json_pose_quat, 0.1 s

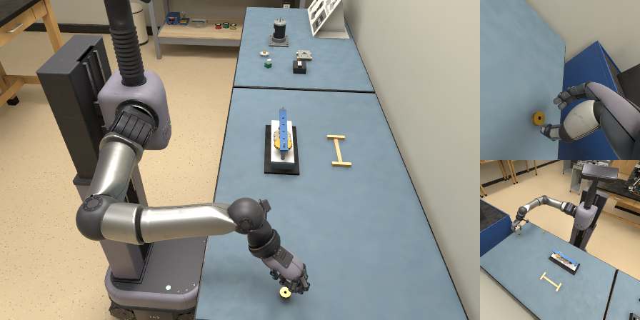R 487 -467 62, 0 0 -100, 91 -41 0, 37, tips 13 14 105, 20 64 106, 6 64 106, -9 33 56. Base. Camera 414 -879 770, -5 75 -66, 100 8 0
{"arm": {"position": [0.487, -0.467, 0.062], "rotation": [0.002, -0.841, -0.541, -0.001], "gripper": 0.037, "thumb": [0.013, 0.014, 0.105], "index": [0.020, 0.064, 0.106], "middle": [0.006, 0.064, 0.106], "ring": [-0.009, 0.033, 0.056]}, "base": [0.000, 0.000, 0.000]}

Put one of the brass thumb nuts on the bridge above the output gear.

{"arm": {"position": [0.488, -0.467, 0.054], "rotation": [0.001, -0.841, -0.540, -0.001], "middle": [0.006, 0.065, 0.106], "ring": [-0.009, 0.033, 0.055]}}
